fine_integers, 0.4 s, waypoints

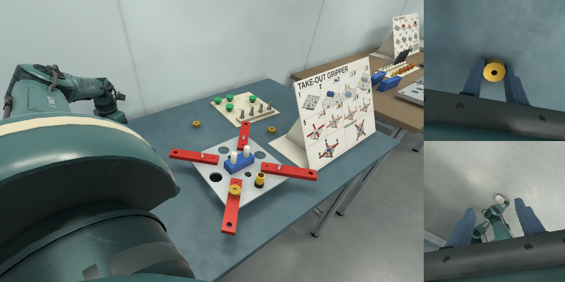R 309 -421 167, 0 0 -100, -68 -73 0, 60. L 209 776 16, 0 0 -100, 36 -93 0, 30. Base. Head 50 40. Camera 84 65 523, 49 59 -64, 76 -64 0
30946,-42080,16693,29245,-11446,62,6037,20877,77616,1566,30851,5795,25,3012,0,0,0,8710,6986

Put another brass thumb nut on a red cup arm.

30854,-42103,16706,29244,-11446,62,6037,21360,76948,2766,30858,5793,19,11,20,3,0,8706,6985
